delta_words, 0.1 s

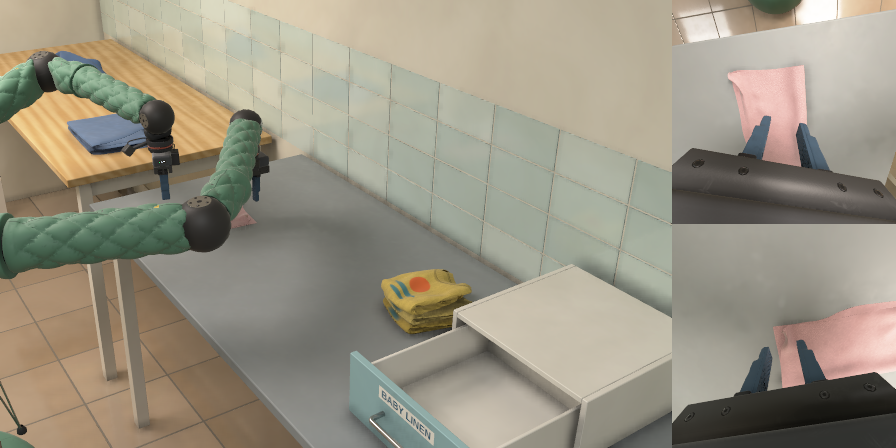R -232 947 2029, -2 100 1, -84 -1 -54, 36. L -448 914 1997, 2 100 -2, -23 2 97, 37. Base. Camera 1020, 0 45 89, 100 -1 0

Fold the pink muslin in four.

R near 1 tipleft 1 L right 3 up 1 away 31 tipnear 1 cw 7 tipright 1 B500500500
